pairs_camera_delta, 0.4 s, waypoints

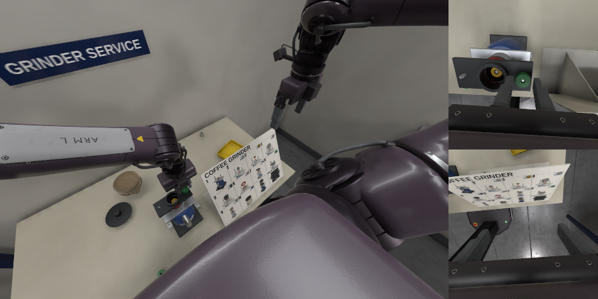R 191 -100 453, 0 64 77, 79 -48 39, 110. L -151 143 559, 0 64 77, 80 -46 38, 32. Base. Camera 750, 0 -63 -77

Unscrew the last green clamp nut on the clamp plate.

R: position x=+0 y=+0 z=+0 | L: position x=+0 y=+1 z=+1 rotation rx=-0.1 ry=+35.6 rz=+42.5 | base forward=+0 left=+0 turn_left=+0.0
